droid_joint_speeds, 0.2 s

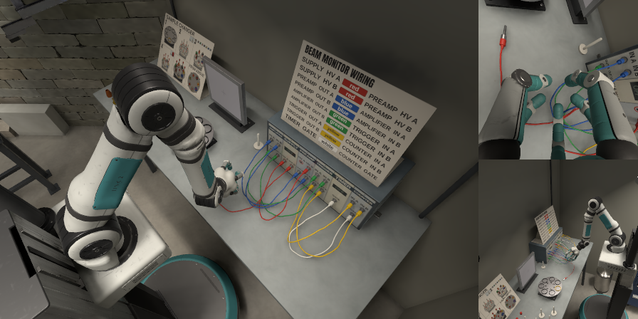R joints 11 36 143 -46 -43 102, 485 47 141, 58 39 -72, 45 -89 -13, 43, tips 0 -29 147, 28 -9 146, 17 24 147, -17 24 147, -28 -9 147. Torso joints 844. Base. Camera 186 -435 1064, 34 46 -82, 74 -67 -7

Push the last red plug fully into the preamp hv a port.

[-0.23, 0.35, -0.08, -0.34, -0.11, -0.06, 0.73, 0.000, 0.000, 0.000, 0.000, 0.000, 0.000, 0.000, 0.000, 0.000, 0.000, 0.000, 0.000, 0.000, 0.000, 0.000, 0.000, 0.000, 0.000, 0.00]
